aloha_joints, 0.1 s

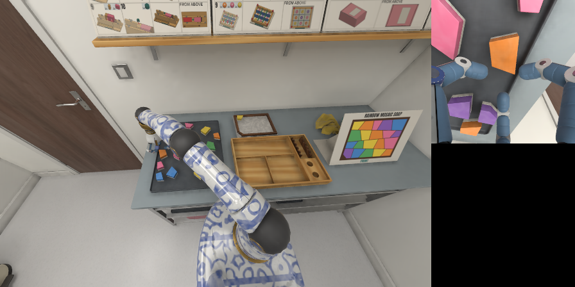R joints -44 67 -2 42 2 70 -37, 530 437 57, 0 0 -100, 18 98 0, 43, tips 0 -30 133, 25 15 133, -25 15 133. Torso joints 588. Base. Camera 15 147 745, 61 -4 -79, -6 -100 0
[-0.759, 1.178, -0.033, 0.739, 0.035, 1.224, -0.650, 0.30, 0.000, -0.030, 0.133, 0.025, 0.015, 0.133, -0.025, 0.015, 0.133, 0.588, 0.000, 0.000, 0.000]

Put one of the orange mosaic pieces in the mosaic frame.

[-0.762, 1.190, -0.032, 0.747, 0.034, 1.204, -0.647, 0.39, 0.000, -0.036, 0.137, 0.031, 0.018, 0.136, -0.030, 0.017, 0.136, 0.588, 0.000, 0.000, 0.000]
